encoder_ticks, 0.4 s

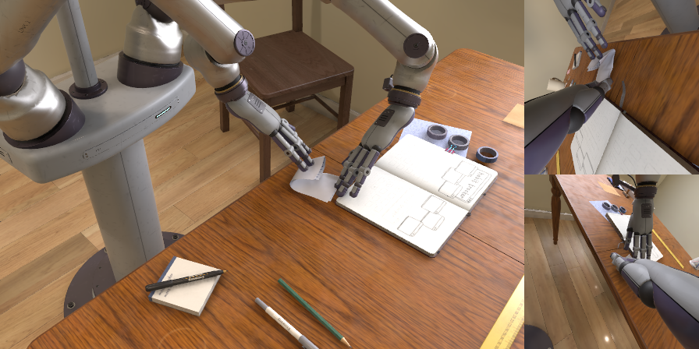R joints -33 49 105 115 -21 -116, 413 82 787, -16 -8 -98, 89 43 -18, 34, tips 61 114 82, 33 159 106, 6 170 111, -22 160 106. L joints 5 64 49 18 64 -135, 660 219 755, 41 -4 -91, 38 92 13, 35, tips 61 -114 82, 33 -159 105, 5 -173 107, -22 -160 106. Camera 943 -563 1441, -47 59 -65, 79 62 0
1672,2607,3240,3355,1809,724,34,61,114,82,33,159,106,6,170,111,-22,160,106,2104,2779,2602,2255,2772,510,35,61,-114,82,33,-159,105,5,-173,107,-22,-160,106

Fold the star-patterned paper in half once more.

1673,2607,3240,3356,1809,723,34,61,114,83,33,159,105,5,170,111,-22,160,107,2100,2780,2616,2241,2754,510,34,61,-114,82,33,-159,106,5,-171,110,-22,-160,106
